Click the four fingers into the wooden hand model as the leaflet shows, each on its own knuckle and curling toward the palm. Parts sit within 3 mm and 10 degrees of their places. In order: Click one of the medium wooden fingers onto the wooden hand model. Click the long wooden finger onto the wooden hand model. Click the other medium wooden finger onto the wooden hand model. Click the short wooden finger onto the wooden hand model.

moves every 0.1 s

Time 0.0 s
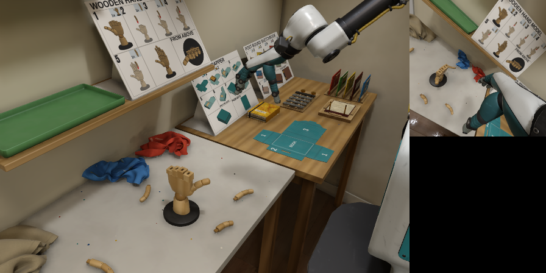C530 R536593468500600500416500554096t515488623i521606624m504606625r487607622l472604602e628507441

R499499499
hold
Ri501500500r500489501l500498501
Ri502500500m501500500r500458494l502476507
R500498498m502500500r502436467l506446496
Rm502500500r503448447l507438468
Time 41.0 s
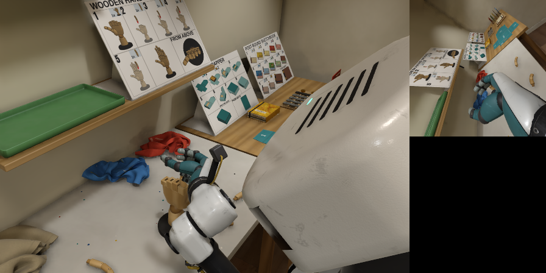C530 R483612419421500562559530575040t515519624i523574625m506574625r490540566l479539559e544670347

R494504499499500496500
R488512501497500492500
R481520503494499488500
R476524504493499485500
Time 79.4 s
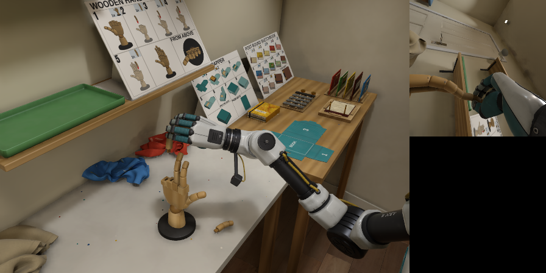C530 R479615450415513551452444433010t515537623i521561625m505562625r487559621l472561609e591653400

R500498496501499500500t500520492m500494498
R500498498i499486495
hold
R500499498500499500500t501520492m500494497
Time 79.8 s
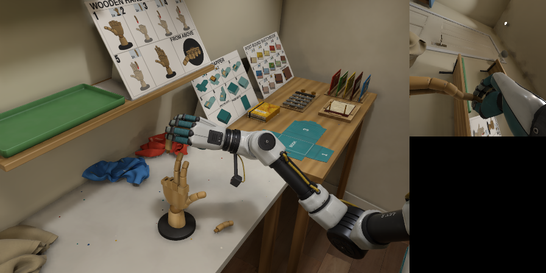C530 R479615449414513550452444432010t515536623i521561625m505562625r487559621l472561609e590653400

R501505497499497500500
R502510497499495501500
R502512498
R502509498500498500500
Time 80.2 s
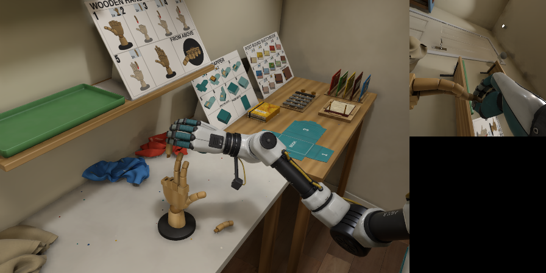C530 R480618449412512546456443431010t515536623i521561625m505562624r487559621l472561609e593652401

R501507498
R500506498501499499500
R500506499
R500506499
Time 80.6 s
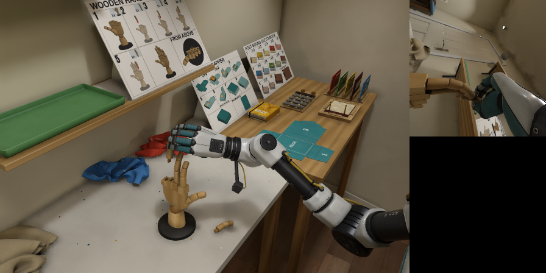C530 R480622449412513545456444430010t515536623i521561625m505562624r487559621l472561609e594653401

R500507499501500499500
R500507499
R500506498501499498500
R500505497502499498500
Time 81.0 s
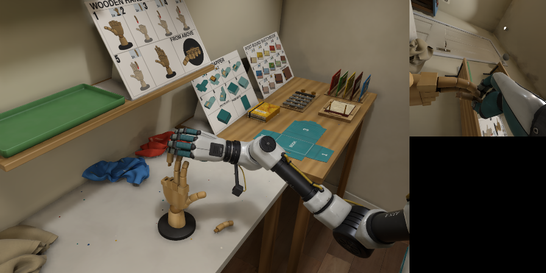C530 R480625449412514545456445429010t515536623i521561625m505562624r487559621l472561609e594653401

R499505496503500498500
R499505495504501497500t502521491r501499500
R499505494504502497500
R499504494505502497500
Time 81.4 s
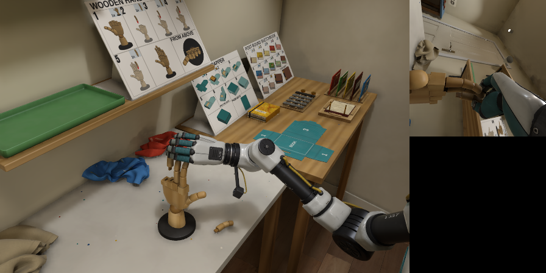C530 R479628448413515546453451427010t515536623i521561625m505562624r488559622l472561609e594654399

R499505494506502498500
R499504494506501498500
R499505493506501498500
R500504493505501498500
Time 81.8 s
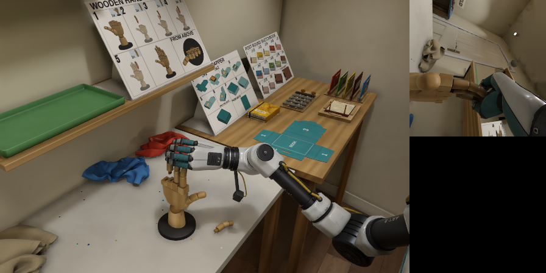C530 R479630446414514549450458424010t515537623i521561625m505562624r488559622l472561609e593656397

R501505494505501499500
R501504495505501499500
R501504495504501500500
R501503496504500500500
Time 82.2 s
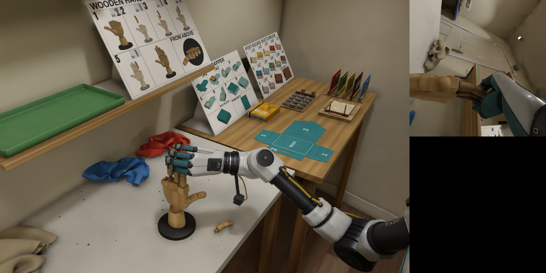C530 R479633445415512551449464422010t515537623i521561625m505562624r488559622l472561609e594658394

R501502497
hold
hold
hold
R500498497501500500500
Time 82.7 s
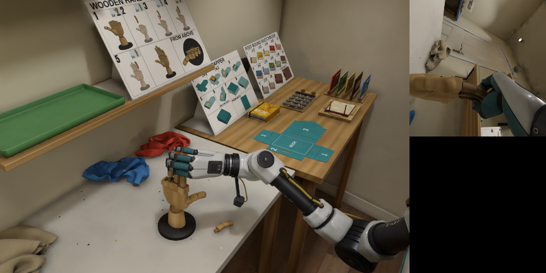C530 R479634444415510551449465421010t515537623i521561625m505562624r488559622l472561609e594658394

R501499497
R501500497502500499500
R501500498
hold
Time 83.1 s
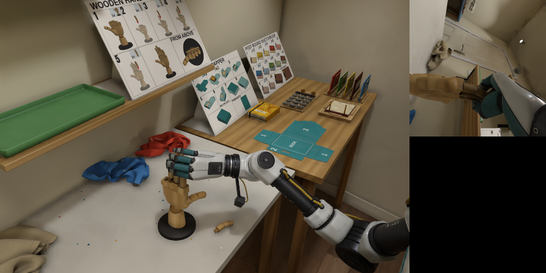C530 R480634444415510551449467421010t515537623i521561625m505562624r488559622l472561609e594658394

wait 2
R500499498
hold
R500500498
R500501499
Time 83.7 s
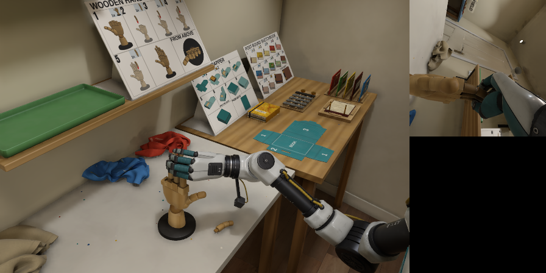C530 R480635444415510551449467421010t515537623i521561625m505562624r488559622l472561609e594658394

R500502499
R500502499
R500502498
Rt503521491i499485494m500494498r500498499
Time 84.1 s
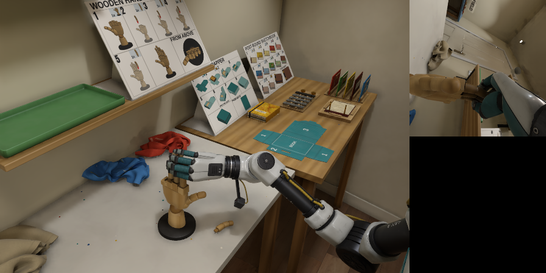C530 R480635444415510551449467421010t515537623i521562625m505562624r488559622l472561609e594658394

hold
hold
hold
hold
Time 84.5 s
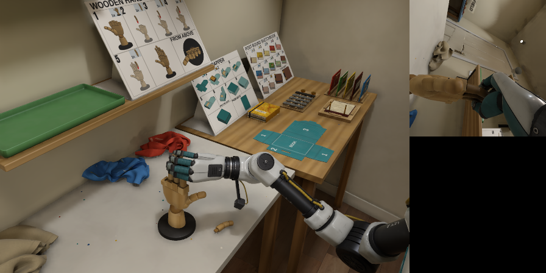C530 R480636444415510551448467421010t515537623i520561625m504562625r488559622l472561609e595658393

hold
R500497498
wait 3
R500499498
R500501498
R500502498
